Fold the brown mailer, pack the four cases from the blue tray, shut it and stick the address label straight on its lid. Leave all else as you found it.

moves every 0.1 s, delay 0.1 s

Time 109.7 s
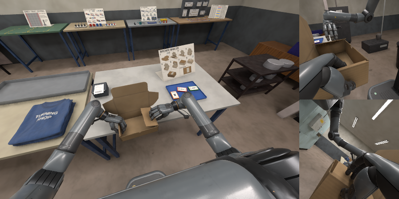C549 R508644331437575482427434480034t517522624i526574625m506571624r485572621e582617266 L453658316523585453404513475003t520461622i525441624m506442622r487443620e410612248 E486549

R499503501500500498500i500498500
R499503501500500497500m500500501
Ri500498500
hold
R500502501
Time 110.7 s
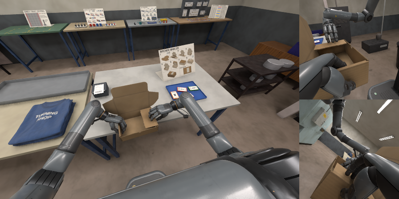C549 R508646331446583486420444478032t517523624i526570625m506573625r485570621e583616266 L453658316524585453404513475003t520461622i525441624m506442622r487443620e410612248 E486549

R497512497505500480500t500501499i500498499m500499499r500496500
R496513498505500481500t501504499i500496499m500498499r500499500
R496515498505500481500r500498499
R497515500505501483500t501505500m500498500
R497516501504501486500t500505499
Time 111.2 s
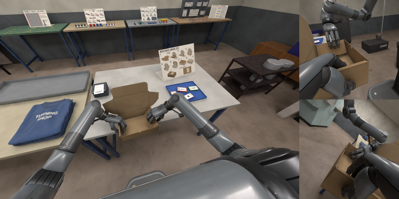C549 R507652331479597494406478474026t517526623i525567624m506571624r486567621e587613269 L453658316524585453404513475003t520461622i525441624m506442622r487443620e410612248 E486549

R500515502503500490500t500506499i500497500m500498500
R504515503502500493500t500508499i500497500m500498500
R506514503501500494500t501508498i500496499
R507514503501500494500t501508498i500493498m500497499
R507514503i499492498
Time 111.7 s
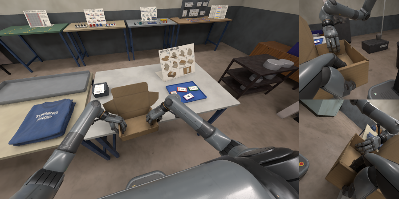C549 R508658332493600499404493474022t517530623i525568624m506569624r486568620e586612272 L453658316524585453404513475003t520461622i525441624m506442622r487443620e410612248 E486549

Rt501508499i499492499r500499500
Rt501508498m500497500
R507512503499501497500
hold
hold
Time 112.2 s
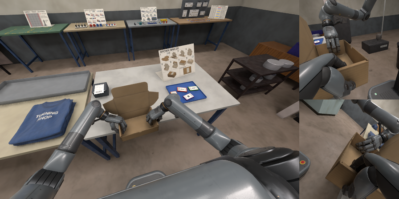C549 R508658332495600500404495474022t517530622i525568625m506569624r485569621e586612273 L453658316524585453404513475003t520461622i525441624m506442622r487443620e411612249 E486549

R506509502499500498500t501511497i499490497m500495499
R506506502499500499500t501515496i499487497m500494499
R506504503t502516496 Lt504470484m500506498r500504499
R505501502499500499500t502516495i499487497r500497500
Rt502516494i499486496m500493498
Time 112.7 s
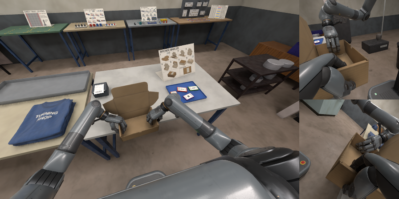C549 R508658332494600499404494473020t517532622i525568625m506569624r485569621e587612273 L453658316524585453404513475003t520461622i525441624m506442622r487444620e410612248 E486549

Rt502517494i499485496r500496499
Ri499484496m500492498r500496499
Rt502518493i499484495
Rt502520493i499483495
R504502502
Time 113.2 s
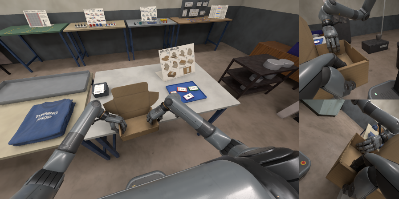C549 R508658332494600499404494473019t517532622i525568625m506569624r485569621e587612273 L453658316524585453404513475003t520461622i525441624m506442623r487444620e410612248 E486549

Rt503522491m500492497r500496499
Ri499482494m500491497
Rt503523490r500495499
hold
Rt503524490i498481494m500491497
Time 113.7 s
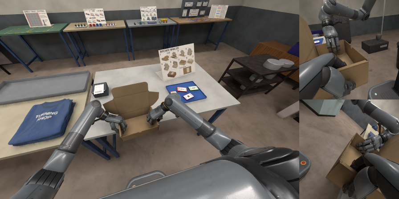C549 R509658332494600499404494473018t517533622i525567624m506568624r486568621e587612273 L453658316524585453404513475003t520461622i525441624m506442623r487444620e410612248 E486549

Rt503526489i498480494m500490497r500495499
Rt504527488i498480493m500490497
hold
Rt504528487i498481493m500492498r500496499
Rm500493498
